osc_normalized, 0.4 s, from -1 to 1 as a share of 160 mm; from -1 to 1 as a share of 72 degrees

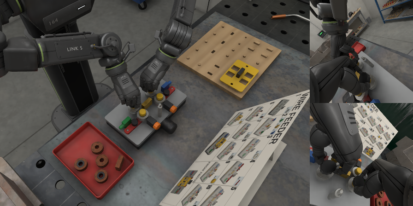R 513 -52 102, -1 1 -100, 99 -16 -1, 14, tips 11 21 104, 12 58 105, 6 37 53, -8 34 48, -18 34 43. L 508 32 102, 0 2 -100, 7 100 2, 14, tips 15 -20 104, 12 -58 105, 5 -37 53, -8 -35 48, -18 -34 43. Base. Camera 905 -338 778, -41 40 -82, 70 71 0

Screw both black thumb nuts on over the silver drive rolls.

[0.006, 0.003, 0.000, 0.001, 0.001, 0.235, 0.60, -0.022, -0.143, 0.042, -0.019, 0.138, 0.038, 0.000, 0.000, 0.000, 0.000, -0.008, 0.008, -0.003, -0.003, -0.002, -0.001, 0.001, -0.002, -0.001, 0.000, 0.238, 0.61, 0.007, 0.111, 0.029, -0.016, -0.134, 0.048, 0.000, 0.007, 0.009, 0.001, 0.007, 0.008, 0.000, 0.000, 0.000, 0.000, 0.000, 0.000]
